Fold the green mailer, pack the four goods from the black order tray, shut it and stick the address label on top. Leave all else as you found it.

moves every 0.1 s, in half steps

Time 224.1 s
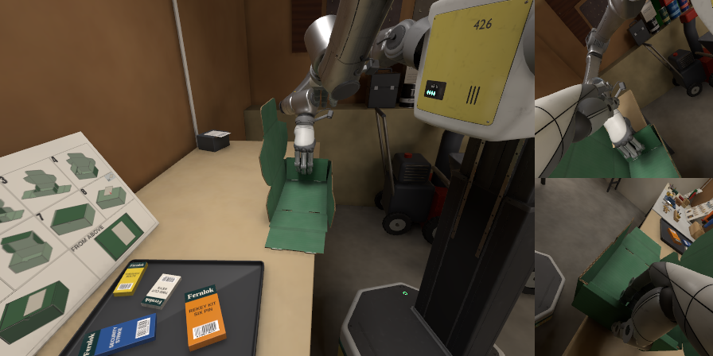C525 R531590460502600510480510402019t516536633i524571634m506572634r488569630e568509552 L537541421504598521484521404032t530396602i529345605m507351625r487359619e540452313

Rt503536483 Lm502516509r500515509
Rt503536483 Lm502516508r497516508
Rt503536483 Lm499517507r495516507
Rt503536483 Lm497517506r495517506
Rt503536483 Lm497517505r498517505
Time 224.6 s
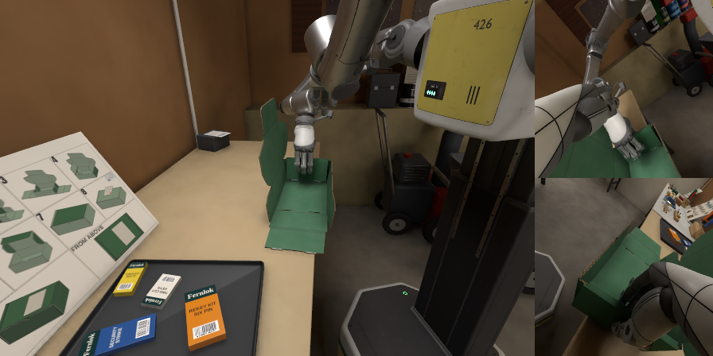C525 R531590460502600510480510402019t516536633i524571634m506572634r488569630e568509552 L537541421504598521484521404017t530396602i529345605m506380638r482387633e540452313

Rt503536483 Lm499518503r500517503
Rt503536483 Lm500518502r501517502
Rt503536483 Lm500518501r502517501
Rt503536483 Lm500517500r502517500
Rt503536483i499483495 L502506500m500517499r502517499
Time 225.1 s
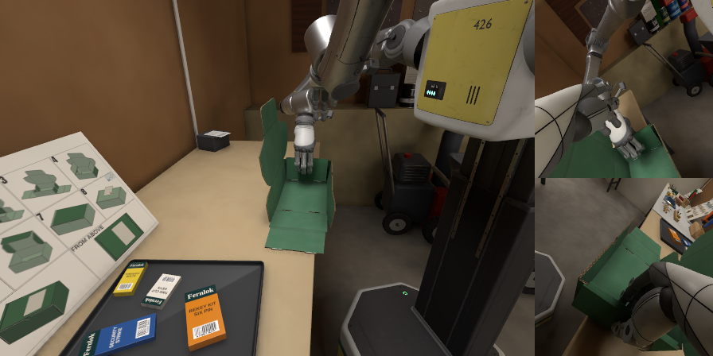C525 R531590460502600510480510402019t516536633i524571634m506572634r488569630e568509552 L537541421504598521484521404002t530396602i529345605m506409641r484415635e540452313

Rt503536483 L503516503500498500500m500517498r502516498
Rt503536483 L506528508500494500500m500517496r502516497
Rt503536482 L508538510500492500500m500516495r502516495
Rt503536482 L508544512500490500500m500516494r502515495
Rt503536483 L509550514500490500500m500515493r502515494
